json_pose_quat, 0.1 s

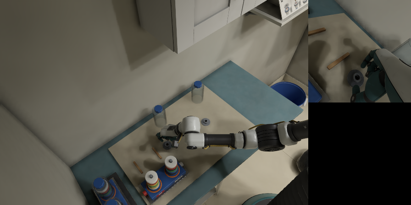R 614 -396 893, 11 14 -99, 80 -60 0, 29, tips 15 17 111, 16 77 112, 6 44 70, -10 41 63, -21 40 56. Base. Camera 602 147 1965, 4 -60 -80, -99 9 -12
{"arm": {"position": [0.614, -0.396, 0.893], "rotation": [0.038, -0.892, -0.443, -0.078], "gripper": 0.029, "thumb": [0.015, 0.017, 0.111], "index": [0.016, 0.077, 0.112], "middle": [0.006, 0.044, 0.070], "ring": [-0.010, 0.041, 0.063], "little": [-0.021, 0.040, 0.056]}, "base": [0.000, 0.000, 0.000]}

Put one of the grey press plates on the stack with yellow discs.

{"arm": {"position": [0.615, -0.397, 0.887], "rotation": [0.039, -0.892, -0.443, -0.078], "gripper": 0.034, "thumb": [0.015, 0.013, 0.109], "index": [0.015, 0.081, 0.110], "middle": [0.006, 0.044, 0.074], "ring": [-0.010, 0.041, 0.065], "little": [-0.022, 0.039, 0.059]}}
